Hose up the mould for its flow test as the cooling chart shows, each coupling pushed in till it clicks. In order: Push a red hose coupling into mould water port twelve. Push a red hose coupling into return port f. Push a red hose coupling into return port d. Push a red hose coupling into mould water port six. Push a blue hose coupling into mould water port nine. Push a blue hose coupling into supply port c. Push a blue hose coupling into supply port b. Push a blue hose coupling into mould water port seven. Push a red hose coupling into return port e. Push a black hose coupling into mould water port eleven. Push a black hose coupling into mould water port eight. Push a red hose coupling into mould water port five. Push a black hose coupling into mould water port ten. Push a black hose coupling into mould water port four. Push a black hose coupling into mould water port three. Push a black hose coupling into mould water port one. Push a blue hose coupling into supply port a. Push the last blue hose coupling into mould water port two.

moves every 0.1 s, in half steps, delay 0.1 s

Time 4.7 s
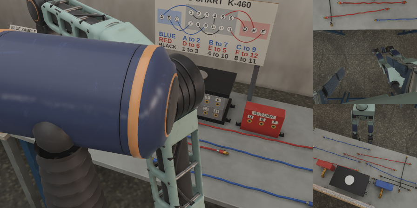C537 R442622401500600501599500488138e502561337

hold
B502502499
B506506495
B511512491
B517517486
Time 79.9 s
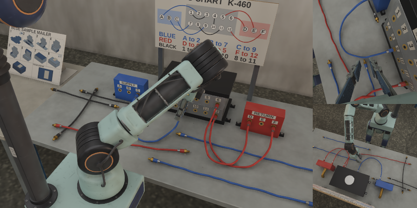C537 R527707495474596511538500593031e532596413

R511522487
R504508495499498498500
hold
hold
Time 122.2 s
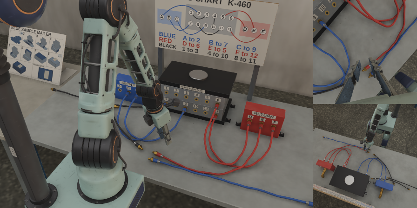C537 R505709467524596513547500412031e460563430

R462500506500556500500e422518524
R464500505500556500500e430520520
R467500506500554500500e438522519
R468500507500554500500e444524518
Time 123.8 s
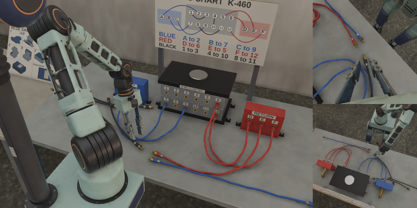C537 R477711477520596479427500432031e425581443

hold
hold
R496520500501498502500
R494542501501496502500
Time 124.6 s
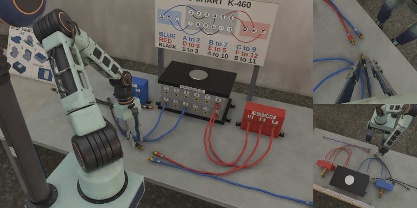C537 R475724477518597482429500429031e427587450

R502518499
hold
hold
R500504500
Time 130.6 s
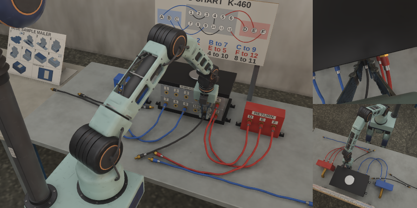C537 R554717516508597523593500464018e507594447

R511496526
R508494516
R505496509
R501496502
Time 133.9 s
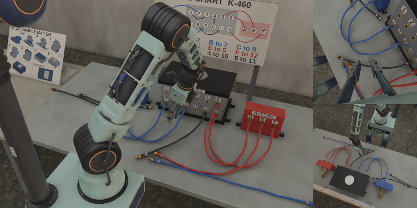C537 R513696481476596513548500588031e504568413

R446502460501444502500
R446500460501446502500
R446502460498446501500
R445510459498446501500e487494505
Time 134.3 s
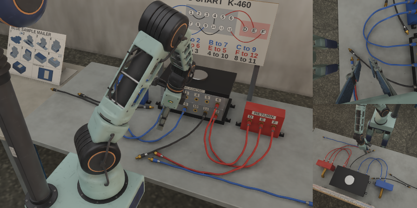C537 R501696473473596502507500600031e502567411

R443522455498446501500e491498509
R440542454498450501500
R445560459500458500500
R456558466500468500500
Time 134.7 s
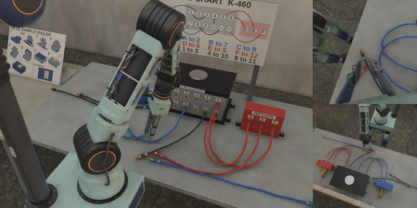C537 R489705463474596492470500596031e503568415

R468542476500478500500
R483520489
hold
R500500500
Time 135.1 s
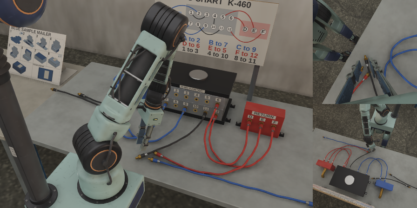C537 R484710460475596489461500592031e504570418

hold
R500504500500500500500
R503526501502500495500
R503548501505500488500
R502560504505500488500
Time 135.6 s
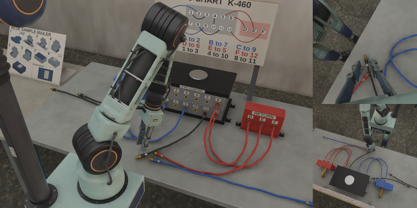C537 R485714460477597490461500592031e504572422

R502562504503500492500
R506552504
R512534505
R509516504502500499500
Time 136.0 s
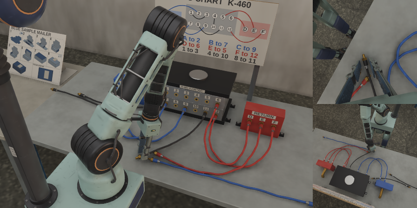C537 R485726461482598492461501592031e505578431

hold
R504506503501500497490
R504506503499500498490
R504506503500500500490
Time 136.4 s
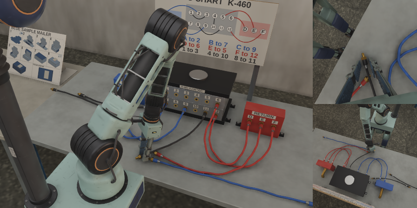C537 R486727461482598493461500592027e505578431

R503504496500500500477
R503504496
hold
hold
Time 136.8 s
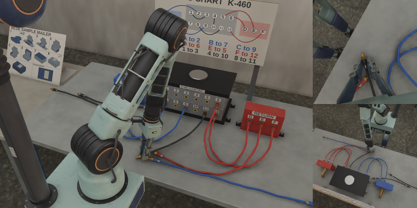C537 R486727462482598493461500592018e505578431

hold
hold
hold
R502478499
R503450501500502500500
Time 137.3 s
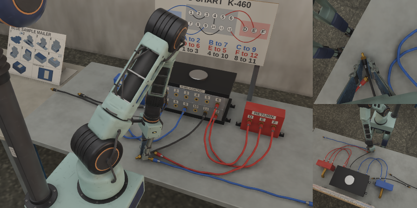C537 R486726462482598493461500592017e505577430

R504420503500506500500
R506406508498512501500
R512432523499528503500
R517466541499544503500
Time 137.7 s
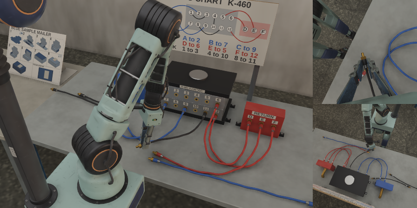C537 R488709464482598495472500596017e499567418

R522490547499550503500
R524498546499552503500
R522500547501554502500
R522498547501554502500
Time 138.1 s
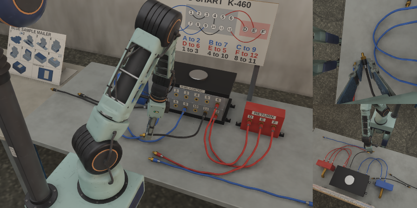C537 R492707474479598502511500599017e500569420

R524498546503554501500
R524498546503554501500
R522500547503554501500
R523500549503552501500
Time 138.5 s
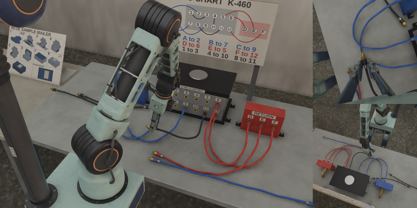C537 R497707484480597512550500587017e500570423

R525502548501552502500
R524502546501554502500
R526500545502554499500
R525498544502554499500
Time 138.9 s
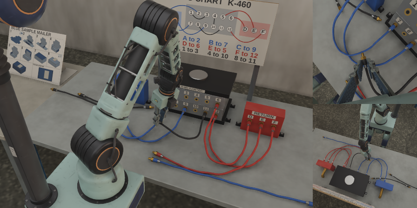C537 R502708494485597519580500560017e497571428

R523496544504554500500
R522498543503552501500
R525498544502554499500
R524502542502554499500
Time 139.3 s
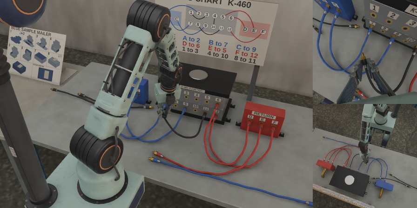C537 R508707504494597525597500522017e492572434

R524502542504554498500
R524502542504554498500
R519518537502550499500
R517538534502546499500
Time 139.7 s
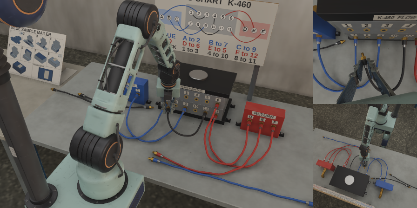C537 R512709513505596527599500483017e485575442

R516546530502536499500
R512540528502526499500
R511524530
R512510532502504499500
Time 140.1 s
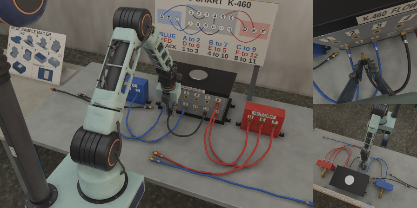C537 R515717519510596526593500464017e482583451

R508502520
hold
hold
hold
